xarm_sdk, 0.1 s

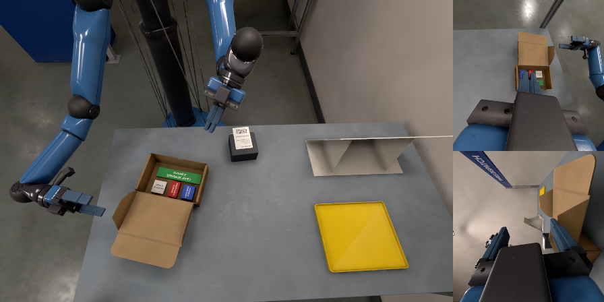R 587 -502 233, 66 75 -4, 10 -14 -99, 88. L 615 -95 415, 31 -65 -69, -79 -58 19, 4. Base. Camera 914 -224 894, -39 24 -89, 50 87 2
right.set_servo_cartesian([587.0, -501.8, 232.8, -92.4, -9.4, -41.1])
right.set_gripper_position(796)
left.set_servo_cartesian([615.1, -94.9, 414.5, 164.4, -44.1, -42.7])
left.set_gripper_position(33)
base.move(0.0, 0.0, 0.0)

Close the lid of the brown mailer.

right.set_servo_cartesian([587.3, -502.0, 206.4, -92.4, -9.4, -41.1])
left.set_servo_cartesian([615.4, -95.1, 388.1, 164.4, -44.0, -42.6])
left.set_gripper_position(62)
